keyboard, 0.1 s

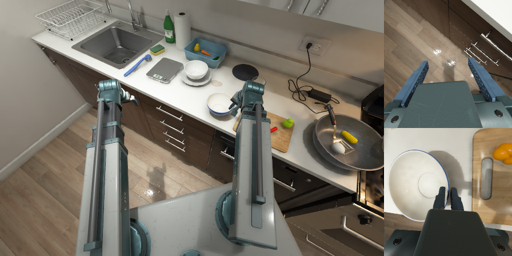R 209 668 561, -9 92 39, 76 31 -57, 10. L -336 664 579, -10 90 42, 97 0 24, 80. Camera 730, 0 83 55, 100 0 0

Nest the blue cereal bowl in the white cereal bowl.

R> x10
